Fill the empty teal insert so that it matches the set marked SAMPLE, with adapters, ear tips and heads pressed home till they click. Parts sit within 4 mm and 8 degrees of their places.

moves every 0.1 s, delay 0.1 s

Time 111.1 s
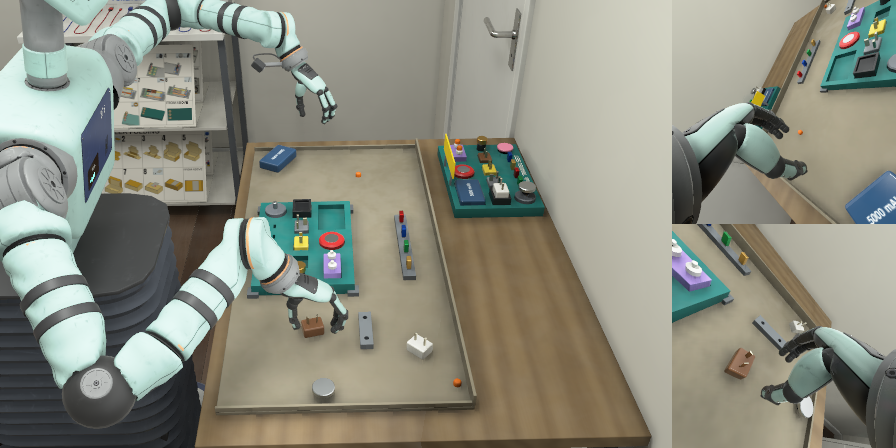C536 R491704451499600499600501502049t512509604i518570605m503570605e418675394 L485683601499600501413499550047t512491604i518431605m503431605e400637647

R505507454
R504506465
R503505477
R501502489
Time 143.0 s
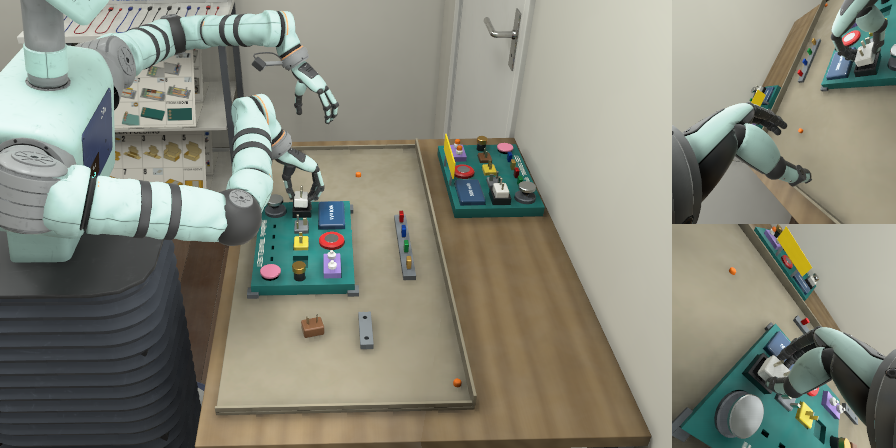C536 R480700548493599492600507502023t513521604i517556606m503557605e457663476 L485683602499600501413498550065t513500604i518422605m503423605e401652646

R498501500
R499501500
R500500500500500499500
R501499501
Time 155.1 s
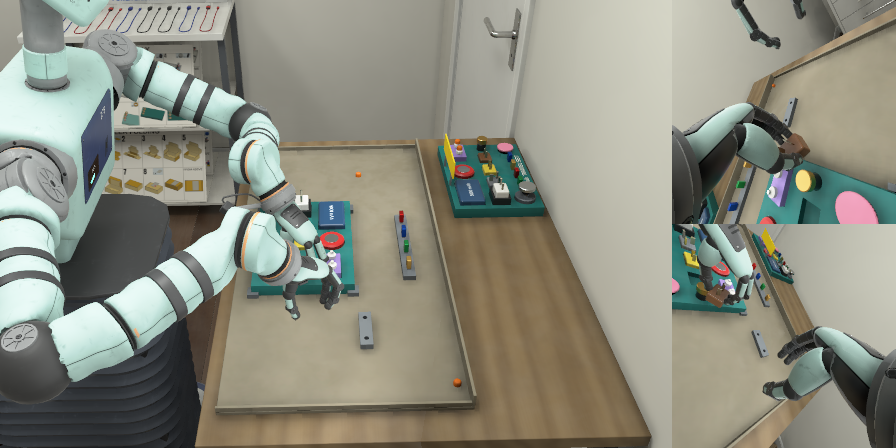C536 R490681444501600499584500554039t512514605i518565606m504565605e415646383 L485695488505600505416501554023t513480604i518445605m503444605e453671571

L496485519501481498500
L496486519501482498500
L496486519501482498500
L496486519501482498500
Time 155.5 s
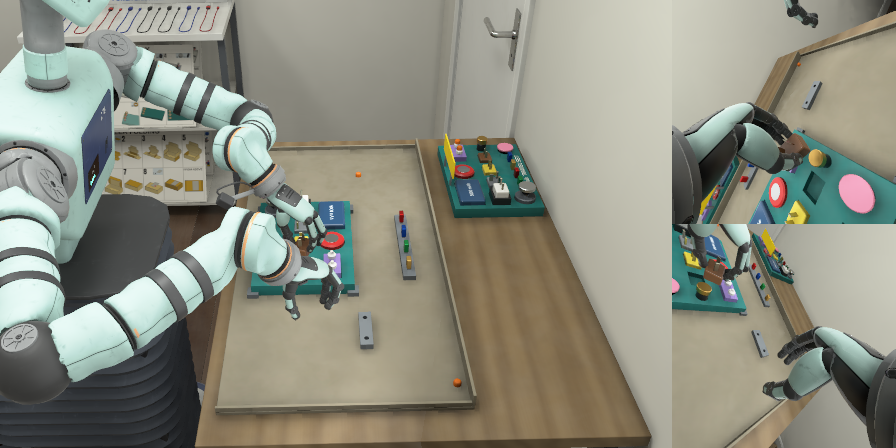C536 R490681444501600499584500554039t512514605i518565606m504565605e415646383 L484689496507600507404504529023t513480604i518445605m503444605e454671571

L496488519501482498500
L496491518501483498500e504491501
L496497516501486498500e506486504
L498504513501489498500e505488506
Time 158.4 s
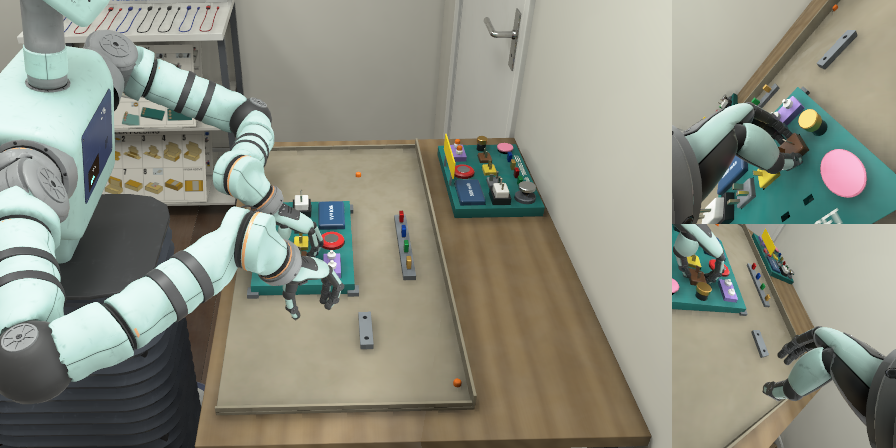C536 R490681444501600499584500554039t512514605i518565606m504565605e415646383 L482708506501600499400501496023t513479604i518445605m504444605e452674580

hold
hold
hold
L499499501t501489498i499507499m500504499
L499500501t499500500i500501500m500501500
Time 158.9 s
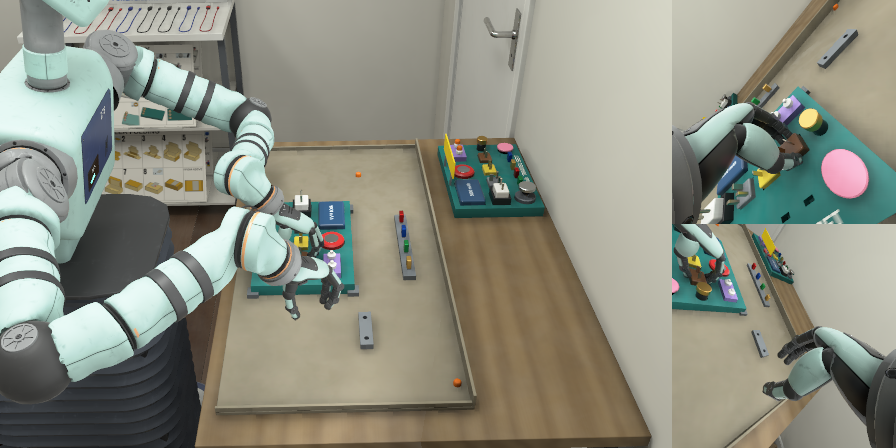C536 R490681444501600499584500554039t512514605i518565606m504565605e415646384 L482708506501600499400501496023t513480605i518444605m504444605e452674580

Lt500501500i500499500m500499500
Lt500501500i500498500m500498500
L499498501t500501500i500498500m500497500
L498496501t500502500i500497500m500497500
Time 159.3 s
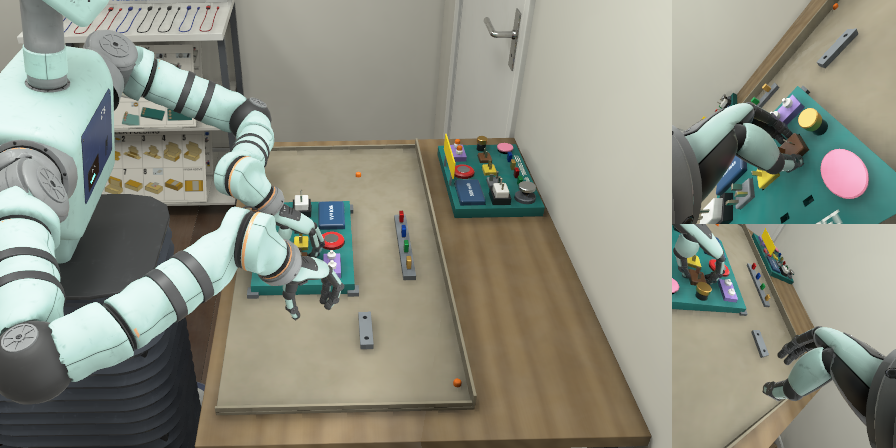C536 R490681444501600499584500554039t512514605i518565606m504565605e415646384 L482708506501600499400501496028t513482605i518442606m504441606e452674580

L498489501t500507500i500493500m500493500
L499481500500500501500t500505500
L498473500
L497469500500500501500
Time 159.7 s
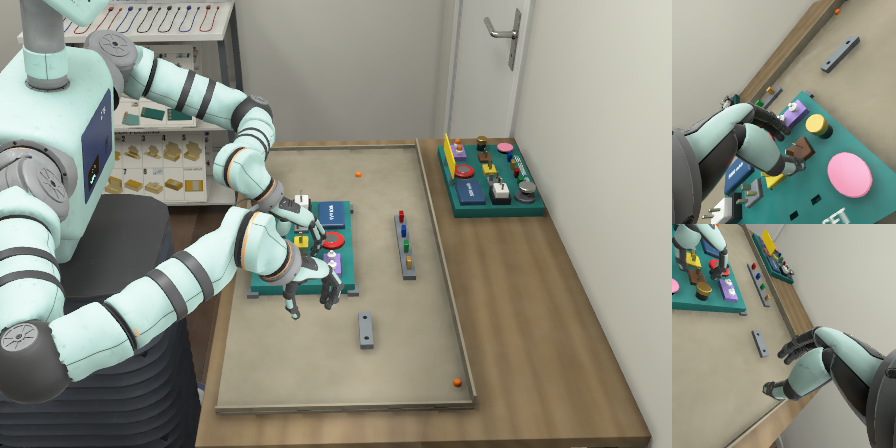C536 R490681444501600499584500554039t512514605i518565606m504565605e415646384 L482701506500600499400500496039t513487605i518436606m504435606e453671579

L498472500
L499480501
L499489501
hold
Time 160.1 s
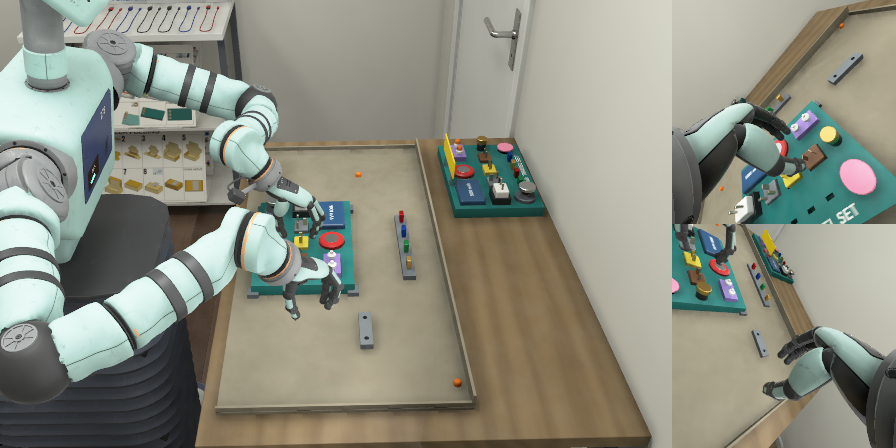C536 R490681444501600499584500554039t512514605i518565606m504565605e415646384 L482692506499600499400499496040t513487605i518435606m504435606e456665578

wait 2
Li499499500m500501499
Lt500505501i499493501m500509496
Lt500514500i497484500m500522483
Lt500520499i496481499m501526467
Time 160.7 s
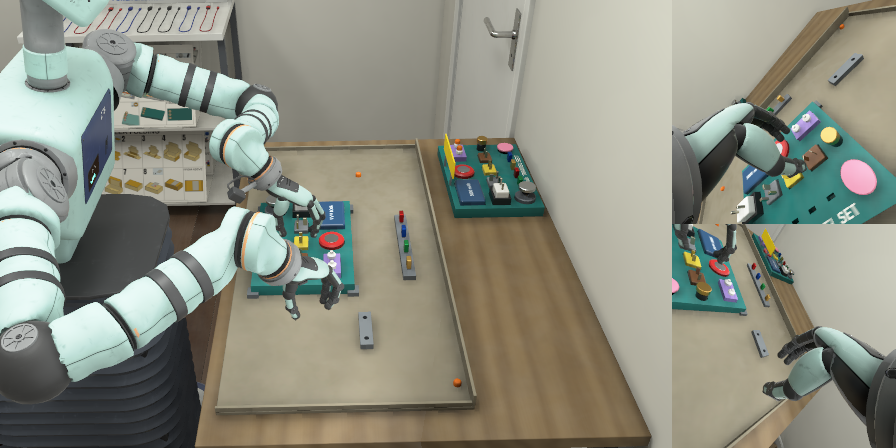C536 R490681444501600499584500554039t512514605i518565606m504565605e415646383 L482692505499600500400499496043t513492606i517428607m503445600e456665578

Lt500518498i496483497m502517467
Lm501508478
Lm500502489
Lm500501494
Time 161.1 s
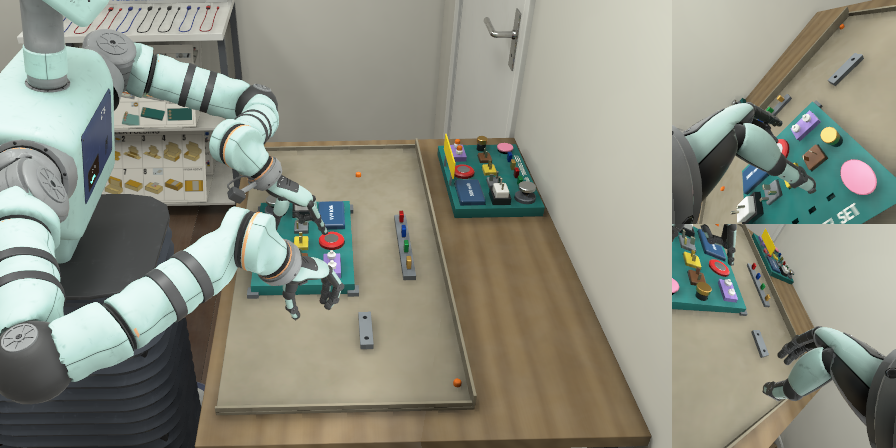C536 R490681444501600499584500554039t512514605i518565606m504565605e415646383 L482692505499600500400499496060t512509604i513411604m505464566e456665578

hold
L503498503
L511498507
L520501512t500495501i500505501
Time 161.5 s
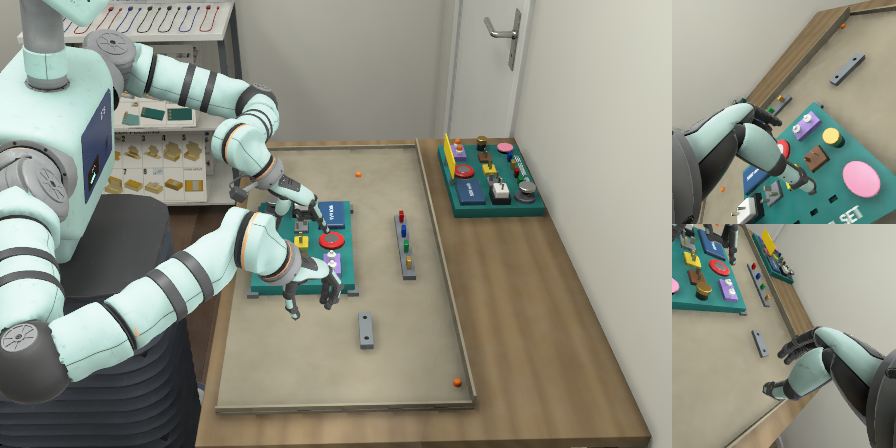C536 R490681444501600499584500554039t512514605i518565606m504565605e415646384 L484692507499600500400499496060t512510603i513411604m505464563e456666579

L530505516t500490501i500511501
L537507520500500500500t500487501i500512501
L540508521500501500500t500488500i500510500
L541509521t500489500i500510500
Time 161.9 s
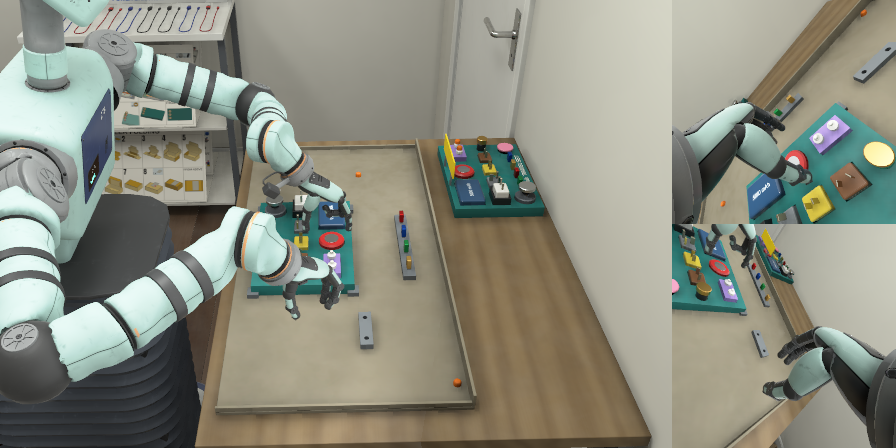C536 R490681444501600499584500554039t512514605i518565606m504565605e415646383 L500696514498600500400498496041t513497605i513425606m505464563e454667584

L540509522t500489500i500511500
L540509523t500488500i500510500
L540509523t500490500i500510500
L538508522t500492500i500506500
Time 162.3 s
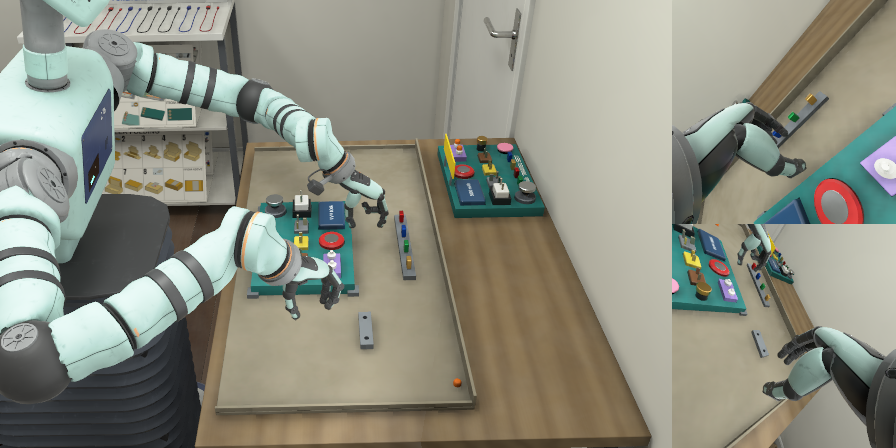C536 R490681444501600499584500554039t512514605i518565606m504565605e415646383 L518701524498600500400498497021t513484605i513437606m505464563e454666587

L536506521t500498500i500506500
L530504516t500497500
L521504511t500498499i500505499
L511503506t501490498i501511497m500500498
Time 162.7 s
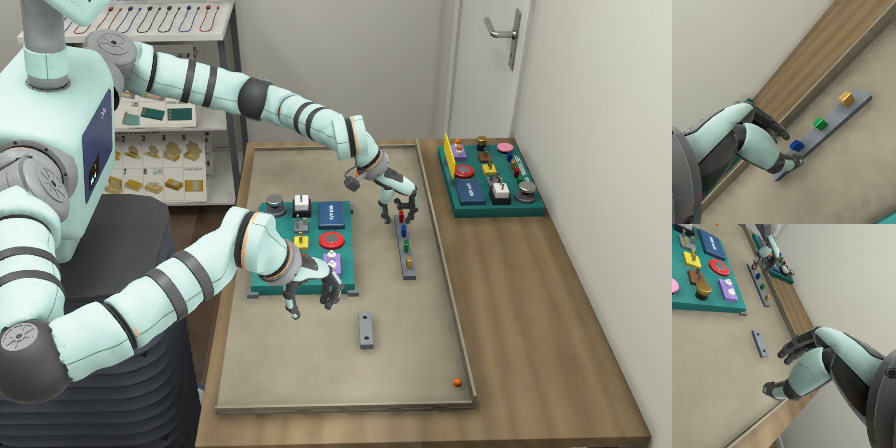C536 R490681444501600499584500554039t512514605i518565606m504565605e415646383 L532704531498600500400498497014t513480605i513443606m505464563e456664585

L504500503t500498499i500502499m500500499
Lt500500501i500497501
Lt499503501m500500501
hold
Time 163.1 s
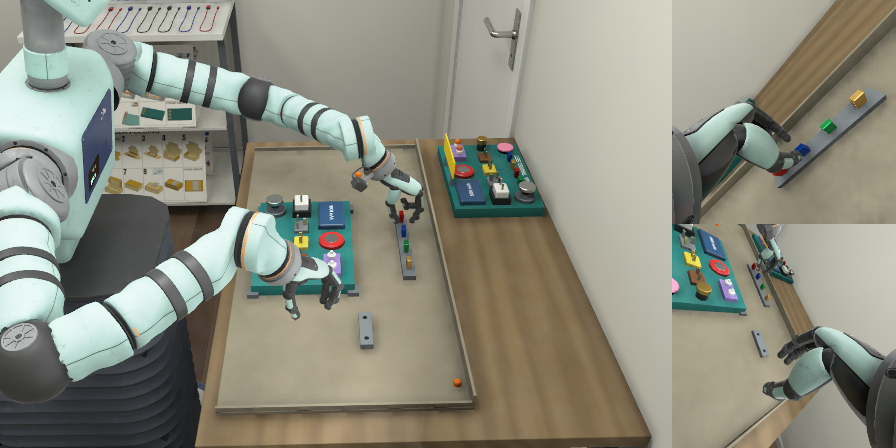C536 R490681444501600499584500554039t512514605i518565606m504565605e415646383 L533704531499600500400499497011t513478604i513444605m505464562e456663584

L498501500500501500500
L498506498
L498509498
L499511499
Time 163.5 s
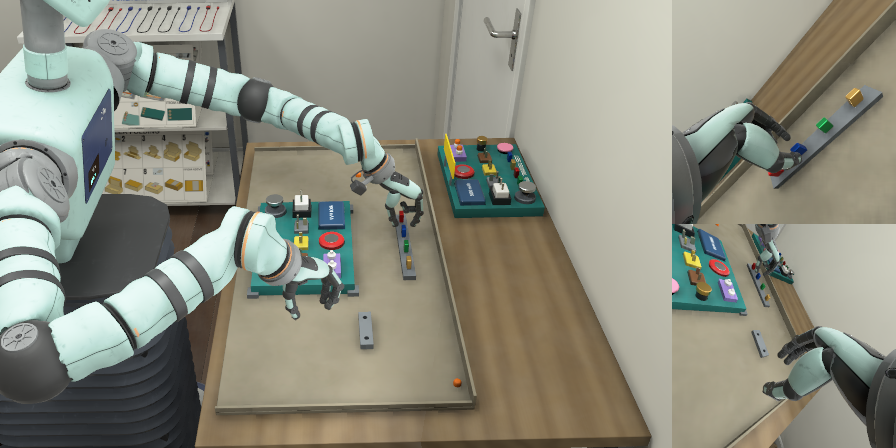C536 R490681444501600499584500554039t512514605i518565606m504565605e415646383 L533707531498600500400498498012t513478605i513443606m505464562e455665583

L499508500e500500497
L498503501
hold
hold
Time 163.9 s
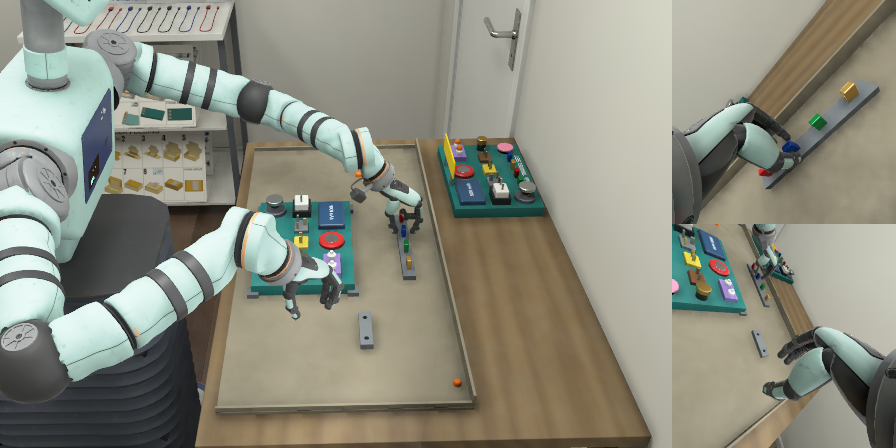C536 R490681444501600499584500554039t512514605i518565606m504565605e415646383 L533710530499600500400499497012t513478605i513443606m505464562e455665583

L499498501t500494500i500506500
hold
Li500507500
Lt500495500i500507500
Lt500495500i500507500
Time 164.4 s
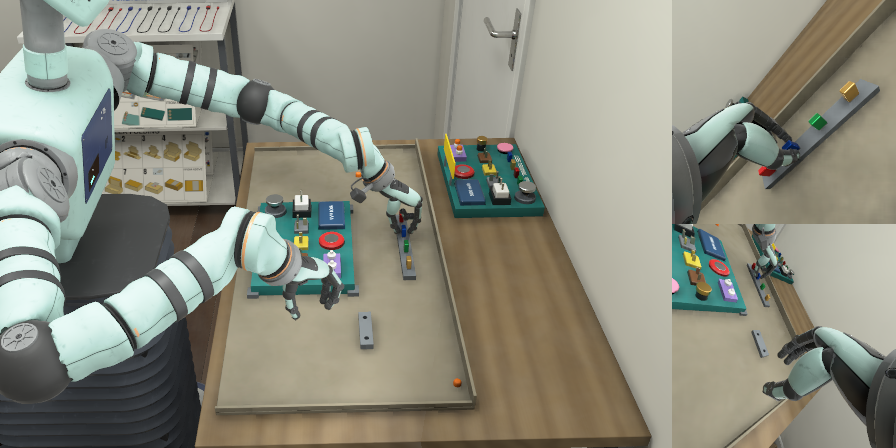C536 R490681444501600499584500554039t512514605i518565606m504565605e415646383 L533710530499600500400499497003t513473605i513450606m505464562e455665583

Lt500495500i501507499
Lt500498499
L499499501t501493497i502509496m500500499
Lt501488495i502512495m500500497
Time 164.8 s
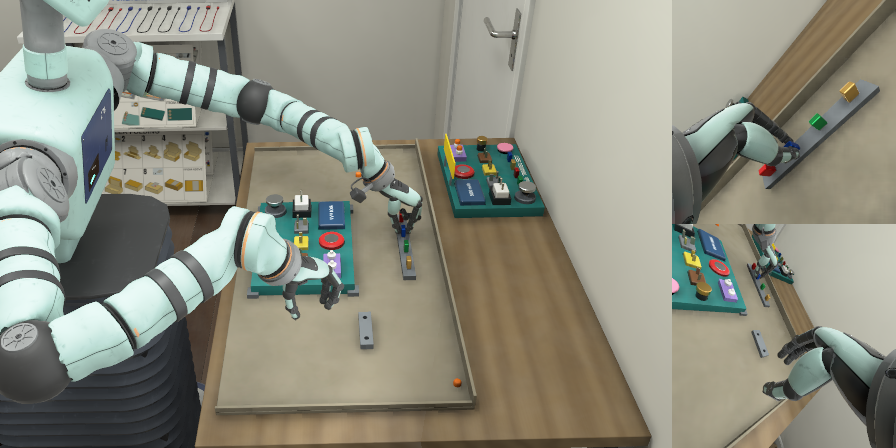C536 R490681444501600499584500554039t512514605i518565606m504565605e415646383 L533710530499600500400499497000t512472605i514453606m505464562e455665583

Li502512495
Lm500500497
Lm500500497
hold
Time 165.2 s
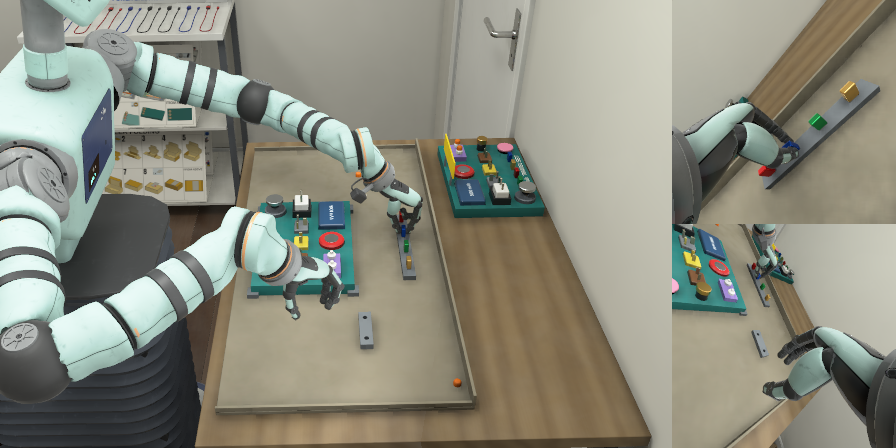C536 R490681444501600499584500554039t512514605i518565606m504565605e415646383 L533710530499600500400499497000t512470604i514454606m505464559e455665583

hold
L498494500m500500497
L496487499
L487484496
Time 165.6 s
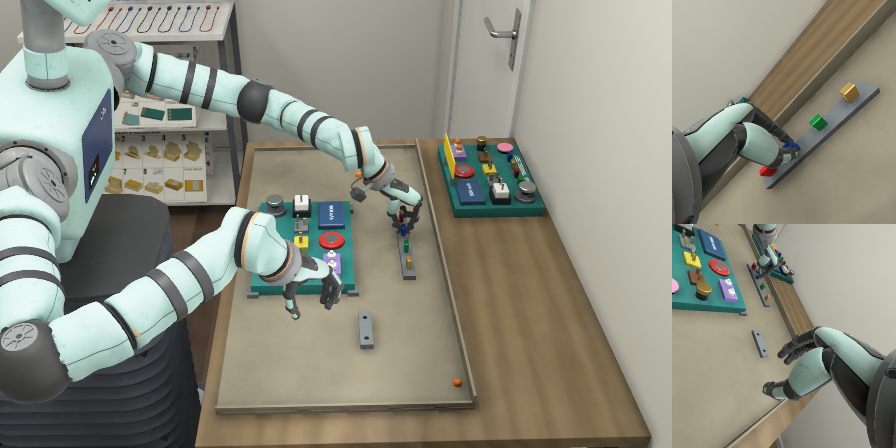C536 R490681444501600499584500554039t512514605i518565606m504565605e415646383 L532708530499600500400499497000t512470604i514454606m505463555e455664584

L472485491499500501500t502489497m500500498
L459486488498500502500
L453486487498500502500
L450486485498500503500t502488496m500499499e497504508
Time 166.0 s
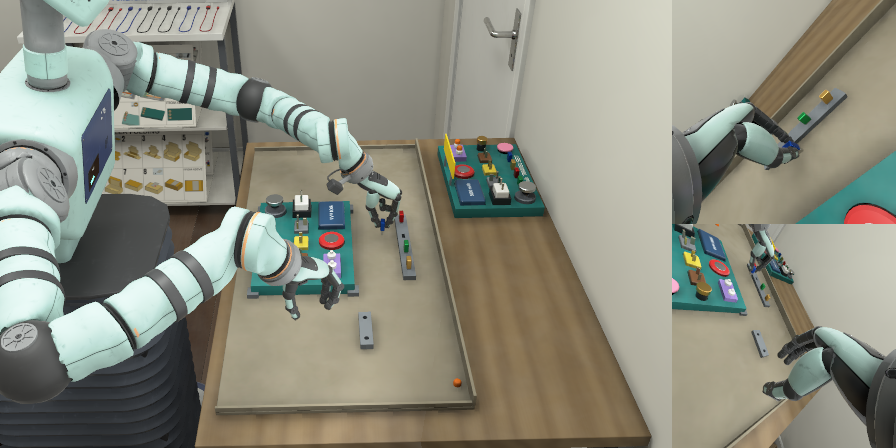C536 R490681444501600499584500554039t512514605i518565606m504565605e415646383 L517702525498600497400498497000t513471604i514454606m505463554e453667589

L449486484498500503500e498501504
L449487483498500503500
L449488484498500503500
L449488485498500503500
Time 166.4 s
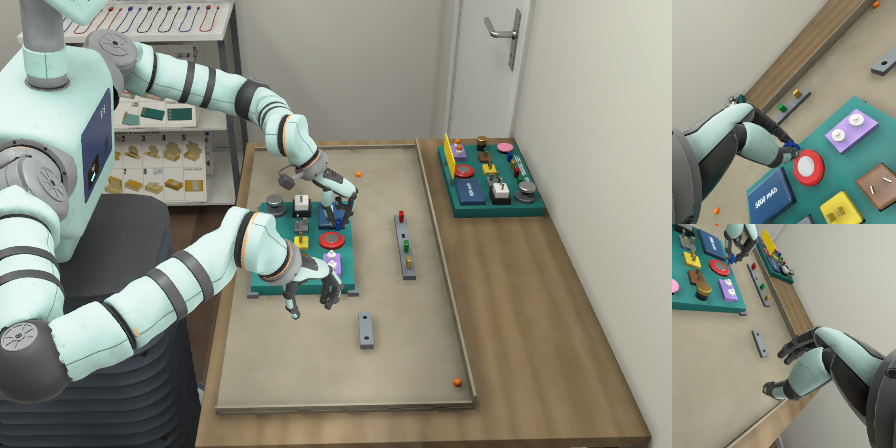C536 R490681444501600499584500554039t512514605i518565606m504565605e415646384 L495696517495600494400495497000t513470604i514454606m505462553e452668590

L449488485498500503500
L452491486499500503500
L456495488499500503500
L465503492499500503500
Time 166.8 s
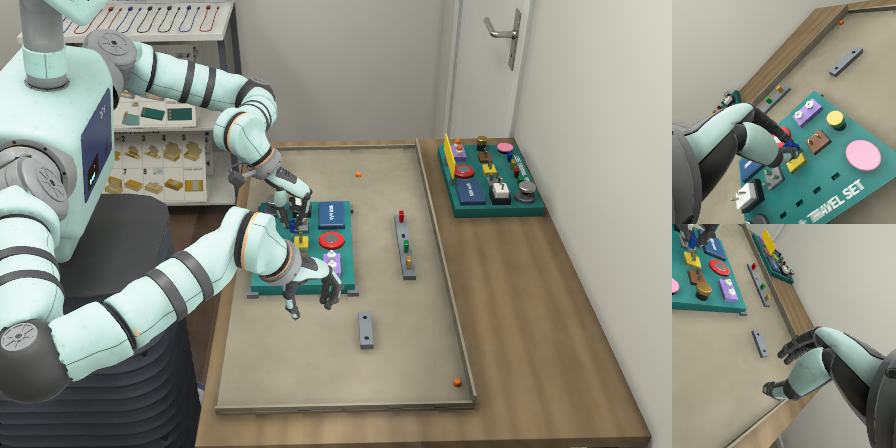C536 R490681444501600499584500554039t512514605i518565606m504565605e415646384 L474693511492599491400492497000t513470604i514454606m505462553e454666587

L478514495
L489519497
L495520499
L498514501
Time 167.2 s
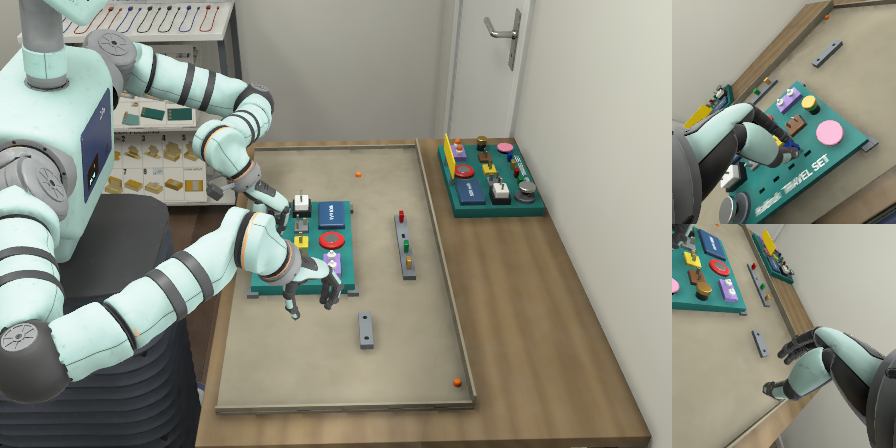C536 R490681444501600499584500554039t512514605i518565606m504565605e415646384 L469701509490599491401490497000t513470604i514454606m505462553e452670586

L499505501
L499500501
hold
hold
L499501499500496498500
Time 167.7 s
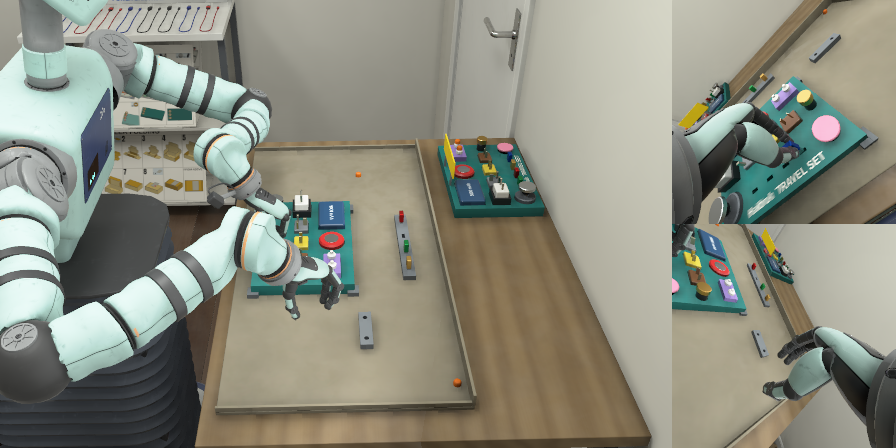C536 R490681444501600499584500554039t512514605i518565606m504565605e415646384 L469703509490599491401490498000t513470604i514454606m505462553e452671586

L499504498500492496500
L499503499500494497500
L499501501
L500500502
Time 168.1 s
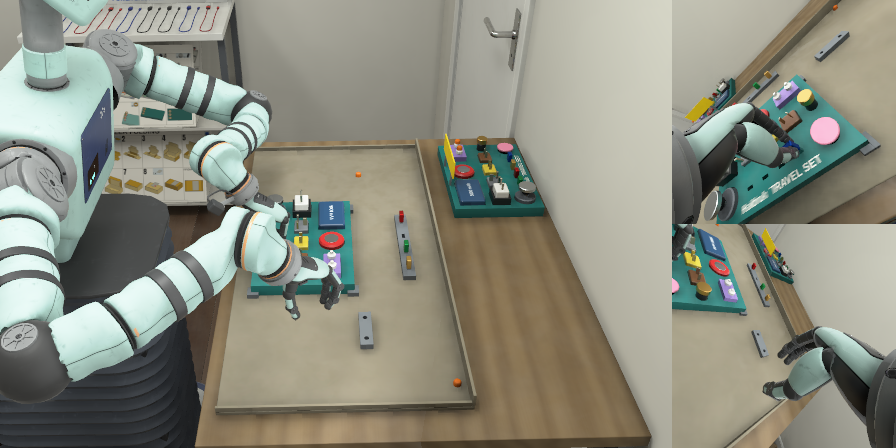C536 R490681444501600499584500554039t512514605i518565606m504565605e415646384 L469704508494599491401494490000t513470604i514454606m505462553e452672584

L500499503
L500499502t503489496i502511496
L500500501501500499500
L499500500503500497500
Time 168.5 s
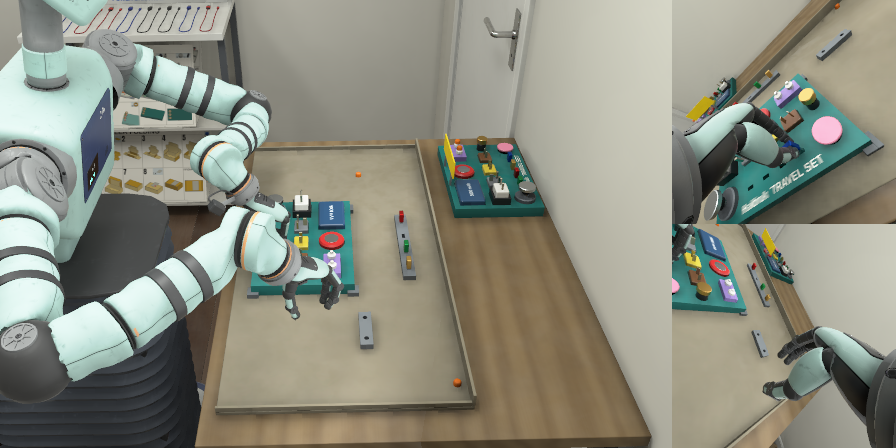C536 R490681444501600499584500554039t512514605i518565606m504565605e415646384 L469705509495599491401494490000t513470604i514454606m505462553e452672585

L497500499505500495500
L496500498505500495500
L496500497504500495500
L497500499503500497500
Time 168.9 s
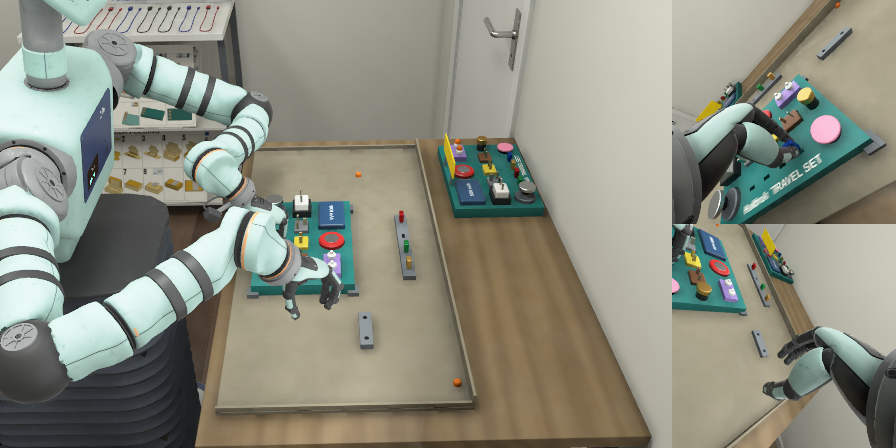C536 R490681444501600499584500554039t512514605i518565606m504565605e415646384 L469705508501600497401501490000t514470604i514453606m505462553e453671581

L498499500
hold
hold
L498499501t502488496i501514495
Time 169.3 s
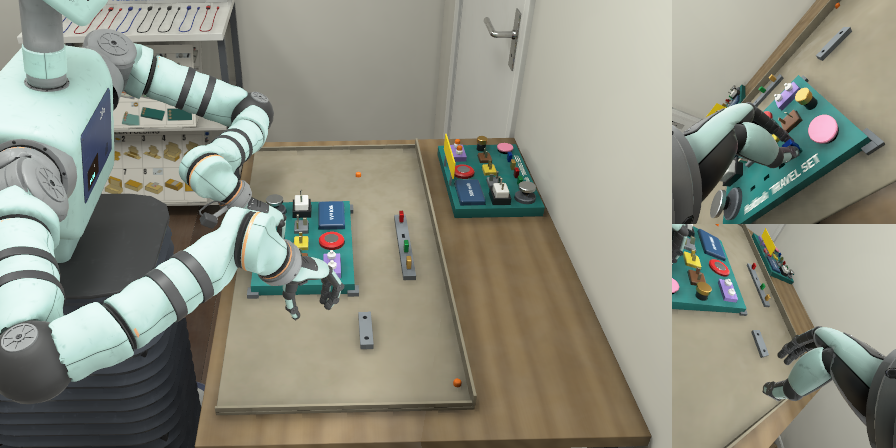C536 R490681444501600499584500554039t512514605i518565606m504565605e415646384 L468705508503600500401503490000t514470604i514453606m505462553e453670580

L498499502t503487496i502515494
L498501502t503486495
L498502501
L498503500t502486495i501516493
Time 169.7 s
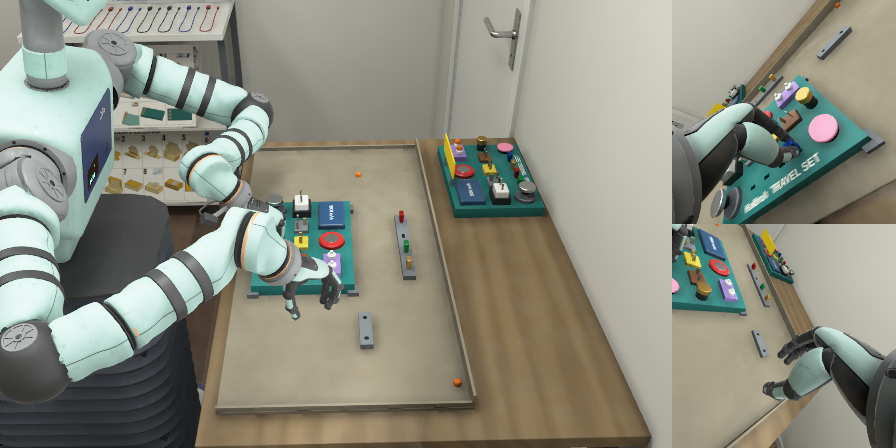C536 R490681444501600499584500554039t512514605i518565606m504565605e415646384 L468706508503600499401503490000t514470604i516454606m505462553e453671580

L498504500
L498505501
L498505501
L499506501
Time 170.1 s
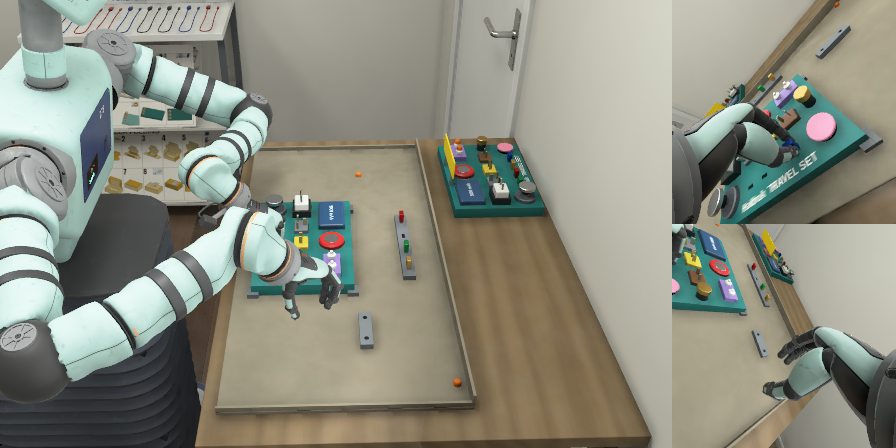C536 R490681444501600499584500554039t512514605i518565606m504565605e415646384 L468707508503600499401503490000t514470604i516454606m505462553e452672580

L499505501
hold
hold
L498501501
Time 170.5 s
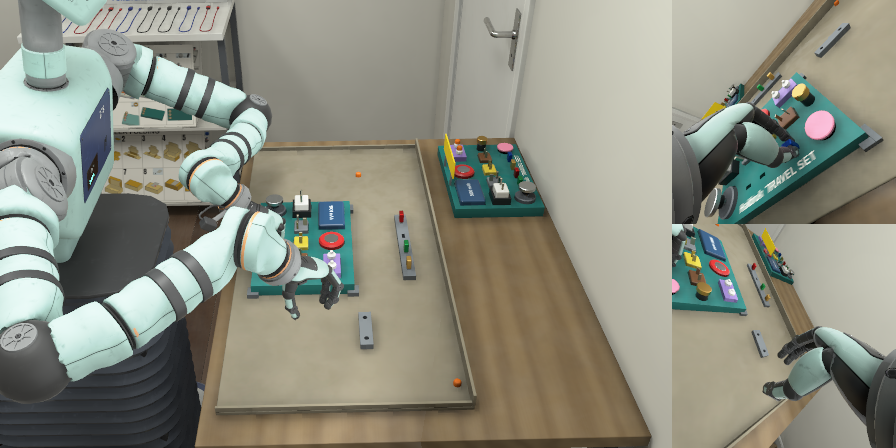C536 R490681444501600499584500554039t512514605i518565606m504565605e415646384 L468708508503600499401503490000t514469604i516454606m505462553e452672580

L498499501
L499497501
L499496501
hold
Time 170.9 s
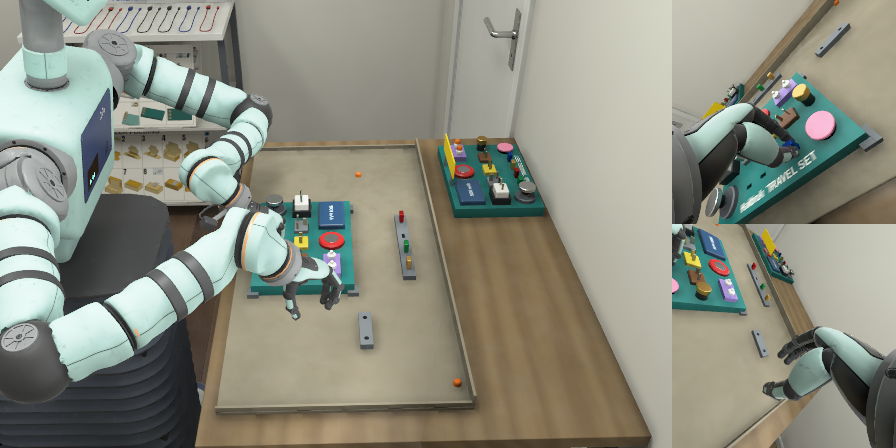C536 R490681444501600499584500554039t512514605i518565606m504565605e415646384 L468707508503600499401503490000t514470604i516454606m505462553e453672580

hold
Lt503489496i500512495
L498499500t501496499i500504499
Lt500501500i501500500
Lt500501500i501499500
L499498501t500502500i500499500
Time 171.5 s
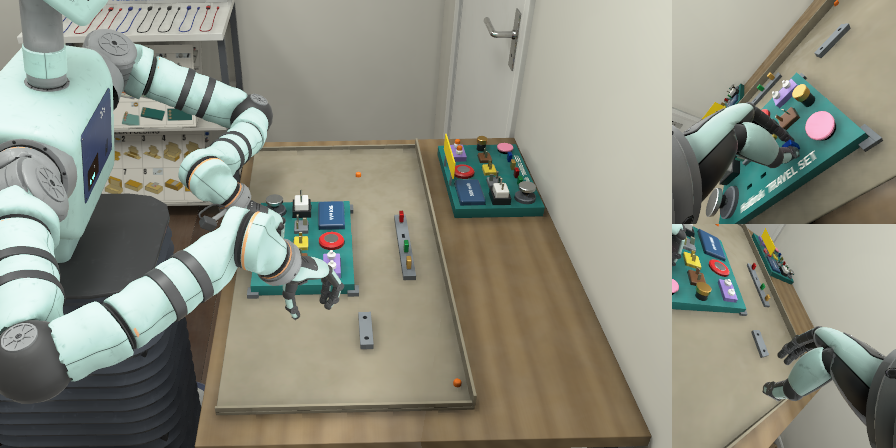C536 R490681444501600499584500554039t512514605i518565606m504565605e415646384 L468707508503600499401503490002t513471604i516452606m505462553e453672580

L500496501t500503500i500498500e499503500
L500489501t501506500i500493499m500500501
L502482502t500506500i499493499m500501505
L510479506t500504500i498494499m500500505
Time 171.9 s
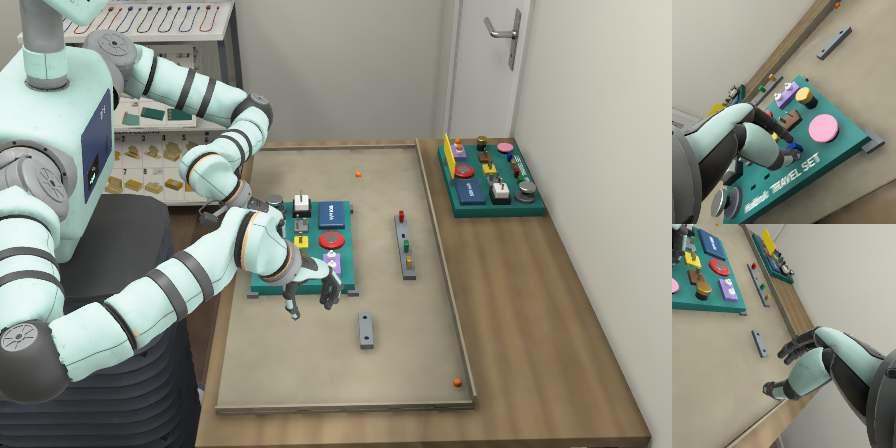C536 R490681444501600499584500554039t512514605i518565606m504565605e415646384 L469703508503600499401503490009t514476604i515447606m505463554e454670580

L519480511500501501500t499501500m500500505
L531488518i498499500m500500505
L540496523500501500500m500501503
L543500525500502500500m500500503
